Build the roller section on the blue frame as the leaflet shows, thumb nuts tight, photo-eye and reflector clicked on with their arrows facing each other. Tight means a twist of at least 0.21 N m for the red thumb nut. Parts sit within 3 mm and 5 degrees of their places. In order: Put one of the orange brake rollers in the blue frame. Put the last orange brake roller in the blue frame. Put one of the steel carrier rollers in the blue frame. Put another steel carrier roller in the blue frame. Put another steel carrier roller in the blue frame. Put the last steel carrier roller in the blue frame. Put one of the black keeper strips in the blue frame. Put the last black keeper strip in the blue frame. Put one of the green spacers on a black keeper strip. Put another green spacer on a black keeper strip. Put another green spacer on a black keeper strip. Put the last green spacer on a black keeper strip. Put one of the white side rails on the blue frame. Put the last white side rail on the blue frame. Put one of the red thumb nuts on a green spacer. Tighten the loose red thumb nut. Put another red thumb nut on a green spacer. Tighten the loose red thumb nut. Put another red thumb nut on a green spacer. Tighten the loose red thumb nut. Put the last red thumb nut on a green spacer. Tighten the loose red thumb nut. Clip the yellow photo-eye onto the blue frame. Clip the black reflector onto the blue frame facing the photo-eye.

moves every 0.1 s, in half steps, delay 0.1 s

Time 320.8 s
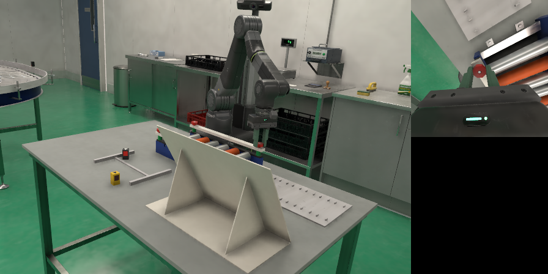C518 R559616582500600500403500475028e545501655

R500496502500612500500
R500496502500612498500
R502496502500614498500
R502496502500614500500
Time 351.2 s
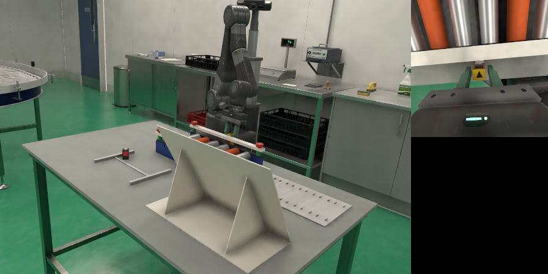C518 R533625624488599488431500572038e534490681

R492442500
R480440497500496500500
R453456488502488500500
R425478479506484500500
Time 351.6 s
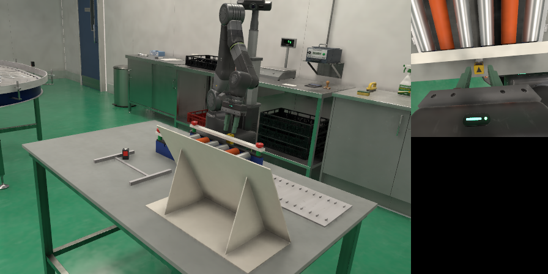C518 R531613624488599488430500571038e529488692

R405494474506480500500
R395502473506476500503
R391504473506476500500
R391504473506476500500
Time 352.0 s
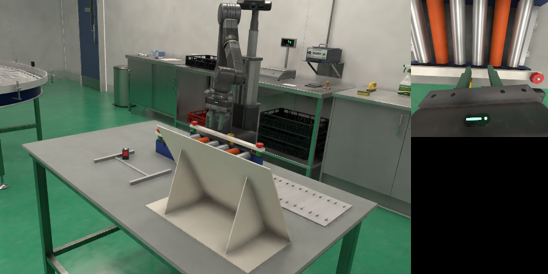C518 R512611619491599490420499560038e526488690

R393504473504476500500
R393504471504476502503
R391506471504476502495
R391506473506476500500
